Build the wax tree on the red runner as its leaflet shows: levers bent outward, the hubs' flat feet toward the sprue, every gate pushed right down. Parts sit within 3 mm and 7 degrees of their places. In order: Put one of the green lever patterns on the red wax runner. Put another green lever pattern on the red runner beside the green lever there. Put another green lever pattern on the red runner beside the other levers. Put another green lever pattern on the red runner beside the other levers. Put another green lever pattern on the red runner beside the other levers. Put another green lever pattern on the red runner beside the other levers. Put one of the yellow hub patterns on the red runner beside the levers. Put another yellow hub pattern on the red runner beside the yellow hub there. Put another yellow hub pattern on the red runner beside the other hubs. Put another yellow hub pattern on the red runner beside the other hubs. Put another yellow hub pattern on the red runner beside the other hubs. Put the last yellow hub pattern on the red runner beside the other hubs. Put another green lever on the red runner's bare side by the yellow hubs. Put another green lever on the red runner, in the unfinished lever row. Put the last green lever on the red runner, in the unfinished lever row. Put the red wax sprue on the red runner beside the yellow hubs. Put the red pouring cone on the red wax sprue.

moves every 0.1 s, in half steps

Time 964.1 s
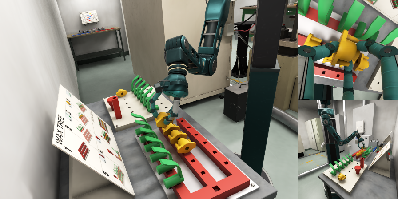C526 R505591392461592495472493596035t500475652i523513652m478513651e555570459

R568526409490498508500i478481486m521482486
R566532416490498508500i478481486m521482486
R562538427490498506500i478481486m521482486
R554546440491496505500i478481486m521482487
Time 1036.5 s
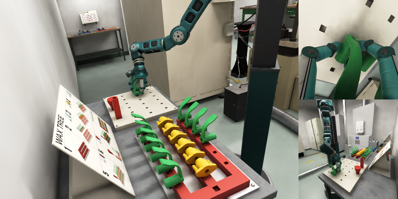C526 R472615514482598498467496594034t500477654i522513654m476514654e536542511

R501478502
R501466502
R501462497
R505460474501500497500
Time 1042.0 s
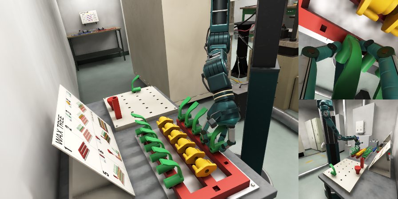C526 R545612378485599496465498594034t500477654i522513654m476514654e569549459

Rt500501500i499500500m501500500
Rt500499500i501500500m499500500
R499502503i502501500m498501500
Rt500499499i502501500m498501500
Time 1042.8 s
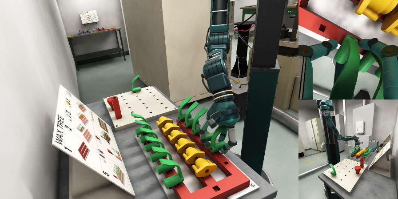C526 R545613379485599497465498594051t500467653i529517653m470517654e569549459

Rt500499499i500500499m501499499
R497492499
R495480498t500501500
R486464491502502499500t500501500
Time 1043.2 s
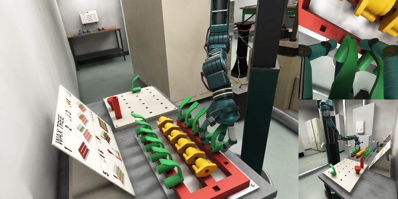C526 R545610378485599497465498594048t500467652i528516652m472516653e569549459

R472452483502504499500
R462448478502506499500
R459454484
R457458493502504499500
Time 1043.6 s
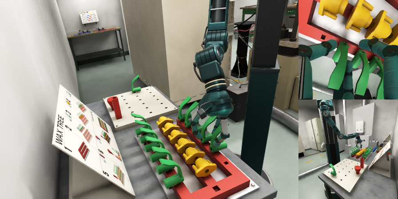C526 R538601375486599498468497595048t500468652i528516652m472516653e565545454

R452458504504502499500
R443460520504502500500
R428458536505502502500
R417464558505500502500
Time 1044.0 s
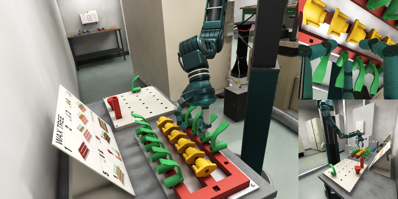C526 R524592380485599501470494595048t500468652i528516652m472516653e560543453

R415470569505498502500
R420478580506498504500
R424484585504498505500
R427488588504498505500
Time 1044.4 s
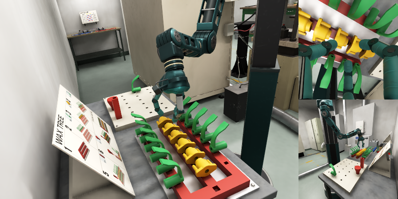C526 R507588397483598503468491594048t500468652i528516652m472516653e554545459

R430490590506496504500
R431494593507496506500
R434496594505496507500
R436498596505496507500
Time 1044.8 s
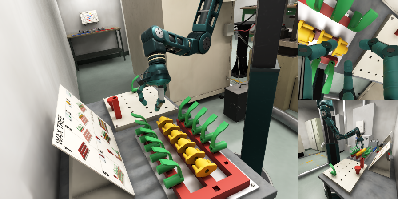C526 R493586416479598506466487593048t500468652i528516652m472516653e550546468

R439498597505496507500
R440500600505496507500
R440500600502496506500
R442502600502498506500
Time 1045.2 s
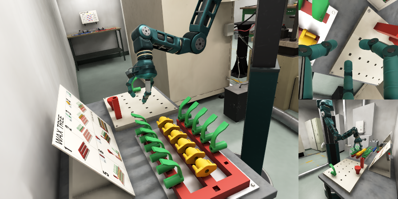C526 R481586437474596507464484592048t500468652i528516652m472516653e546547476

R445504601503498507500
R447506602503496507500
R448506604503496507500
R451504605503496507500
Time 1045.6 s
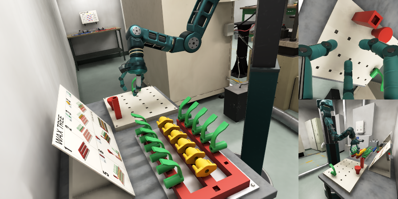C526 R470587458469595507462481591048t500468652i528516652m472516653e543547484

R452504604501496508500
R455508605501496508500
R456508607502498510500
R458510608502498510500
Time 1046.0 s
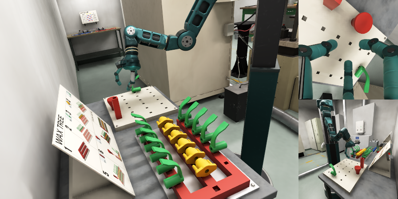C526 R460589480463593506461478590048t500468652i528516652m472516653e540546492

R463512609501498508500
R467514609501498508500
R472514612499498509500
R479518611499498509500
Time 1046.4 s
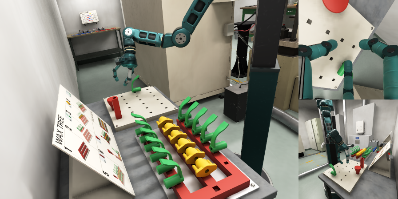C526 R454591503457590505461477589048t500468652i528516652m472516653e536544502

R486522613497500510500
R501528603497502508500
R521532586494504507500
R542538565494506502500
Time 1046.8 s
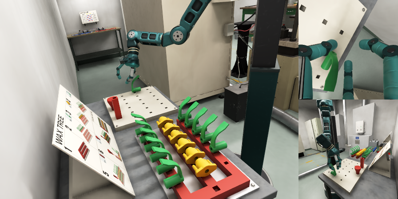C526 R455598523453588502463478590048t500468652i528516652m472516653e536542512

R560540543496508500500
R559534524495508498500
R548526514497506497500
R527514509499504498500
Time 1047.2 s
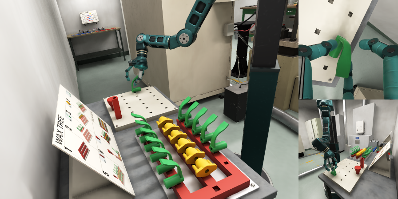C526 R465604527454589502467481593048t500468652i528516652m472516653e545547513

hold
R501502502
hold
hold
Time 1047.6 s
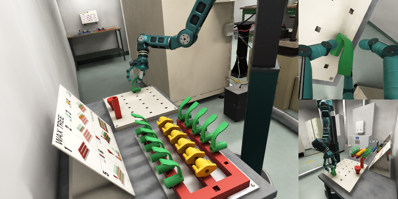C526 R467605528454589502468481593048t500468652i528516652m472516653e546547513

R497500499498500494500
R495504498496500489500
R492506501495500481500
R494512500492502475500
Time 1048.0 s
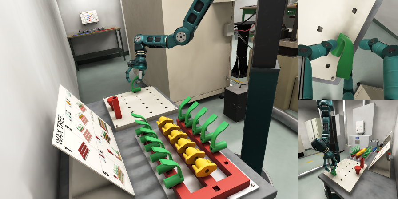C526 R466606528463593500466487593048t500468652i528516652m472516653e541544515

R496516501492502475500
R500524500494502479500
R502532499497500486500
R502536499498500490500
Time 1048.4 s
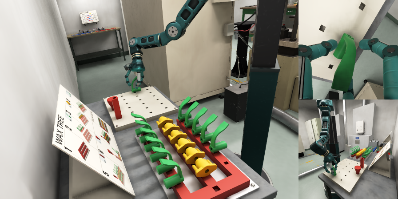C526 R466612528476597496466495594048t500468652i528516652m472516653e532537519

R501534497
R501524497
R501514497
hold
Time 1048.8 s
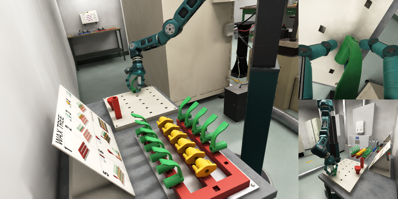C526 R466616527477597496466496594048t500468652i528516652m472516653e529534520

hold
hold
Rt500506501i496498501m504498501
hold
Rt500507501i496498501m505497501
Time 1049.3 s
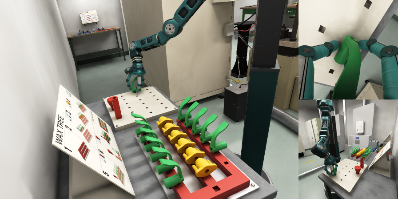C526 R466616527477597496466496594040t500473653i525514653m475515654e529534520

Rt500508499i495497500m506497499
Rt500509499i494497500m507496499
Rt500511498i494496499m507496498
Rt500511497i493496498
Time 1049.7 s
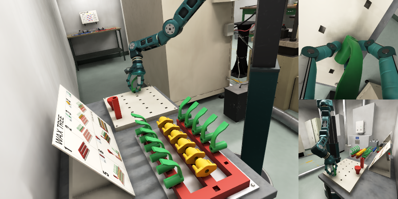C526 R466616527477597496466496594035t500476654i523513654m477514654e529534520

Rt500514495i493496498
Rt500516493
Rt500517493
Rt500517492
hold
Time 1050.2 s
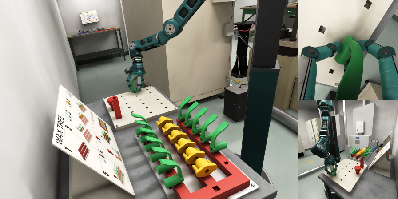C526 R466616527477597496466496594035t500477654i523513654m476514654e529534520

R501500502
R501490502
R501478502
R501466502
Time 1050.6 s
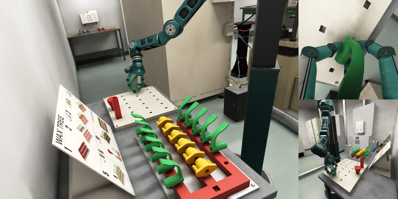C526 R466614527477597496466496594035t500477654i523513655m476514654e530535519

R503462497
R505464474501500497500
R510468449502500495500
R516472419503498492500
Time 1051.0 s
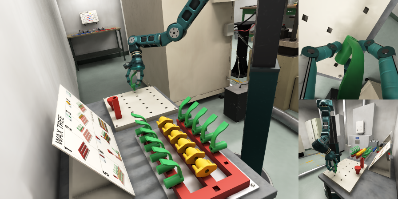C526 R468606523479598497466496594035t500477654i523513655m476514654e534539515

R521478400503498490500
R526480389503498490500
R530482390503500490500
R531484392503500490500
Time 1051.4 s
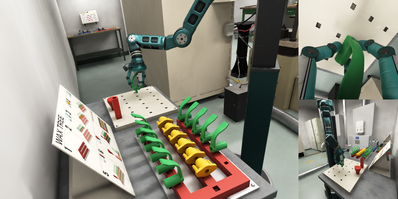C526 R473602501485599499465495594035t500477653i523513655m476514654e539546504

R533486393503500490500
R533486393503498492500
R535484390502498495500
R535484392502500495500
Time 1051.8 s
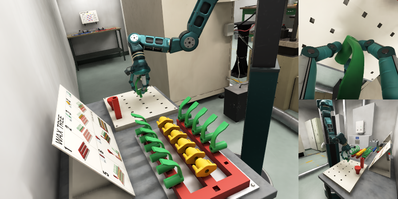C526 R480599479491600502464495593035t500477653i523513655m476514654e544549494

R538484393502500495500
R540486394502500495500
R540486394500500496500
R542486393500500496500
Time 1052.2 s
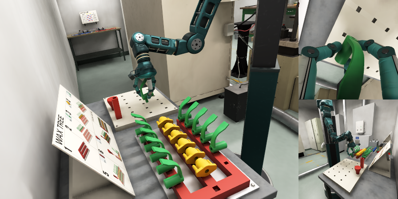C526 R488596457494600505464494593035t500477653i523513655m476514654e548550486

R543486395
R546486396499500498500
R546484398499500498500
R548484398499500498500
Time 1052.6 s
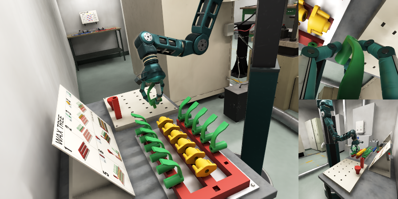C526 R497593435496600506464493593035t500477653i523513655m476514654e550550478

R548486398499500498500
R550488397
R551488399
R553488400498502501500
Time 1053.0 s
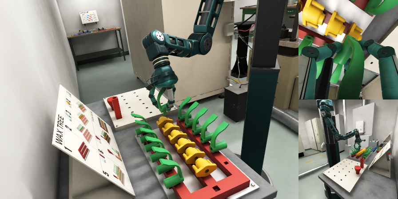C526 R506591417497600506464493593034t500477653i523513655m476514654e552548469

R556490401
R559492402497502503500
R559492402
R561494403498502505500
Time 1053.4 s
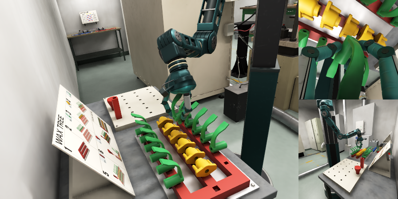C526 R519589394495600505466493594034t500477653i523513655m476514654e555545458

R564498404496502506500
R568504409494502507500
R569510413494500507500
R572520425495500508500
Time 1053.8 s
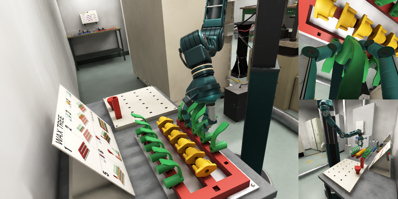C526 R533590374491600503467494594034t500477653i523513655m476514654e560540448

R568526437495500508500
R557532459495498508500
R546538476495498508500
R539550496495498508500
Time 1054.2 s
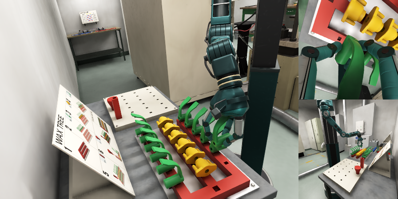C526 R545596364485599500467494594034t500477653i523513655m476514654e567539444

R536556505496496506500
R524552508497496503500
R512538504497498503500
R503520501
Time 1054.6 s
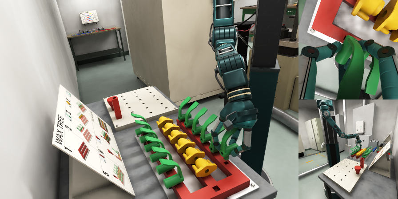C526 R550606365481598498465495594034t500477653i523513655m476514654e570542446

R501508502
hold
hold
hold
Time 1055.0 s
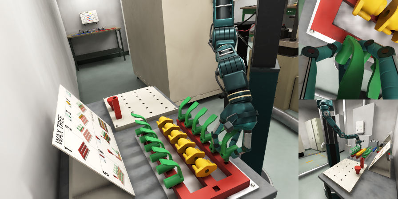C526 R550607365481598498465495594034t500477653i523513655m476514654e570542447

R500502500501500502500
R502508499500498504500
R501510497
R500512500499500503500
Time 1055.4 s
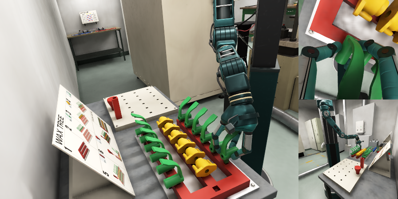C526 R550609365479598497464495593034t500477653i523513655m476514654e571542447

R500510500
R501512502
R500512500
R500512500
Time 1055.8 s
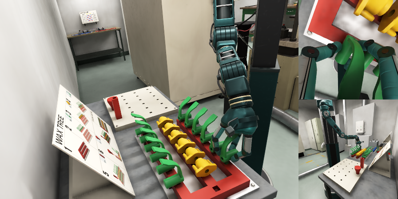C526 R550611365478598497465495593034t500477653i523513655m476514654e571542446

R500512500
R500510500
hold
hold
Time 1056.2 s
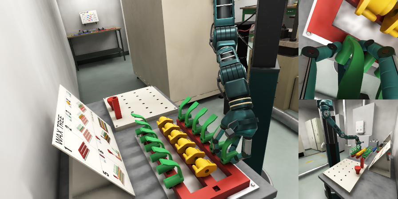C526 R550613365478598497465495593034t500477653i523513655m476514654e571541446

Rt500514494i494497498m506497498
Rt500506498i498499499m502499499
R498502501t500499500i501500500m499500500
R499502503t500499500
Rt500499500i502501500m498501500
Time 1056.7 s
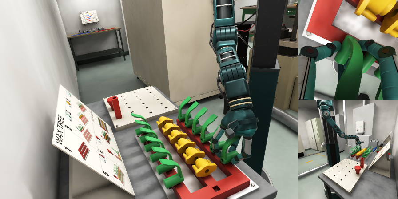C526 R550613365478598497465495593037t500475654i523513654m476514654e571542446

Rt500499499i503502500m497501500
Rt500496499i505503500m496503500
Rt500491499i506504499m494504499
Rt500493499i503502498m497502498
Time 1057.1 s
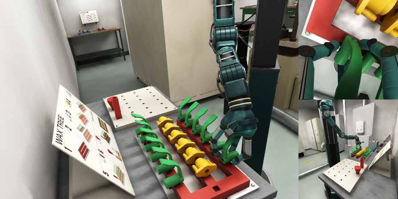C526 R550613365479598497465495593046t500471653i528516654m472516654e571542446

Rt500497500i501500499m500500499
R497492499i499499499m502499499
R496478500t500501500
R485464495501504497500
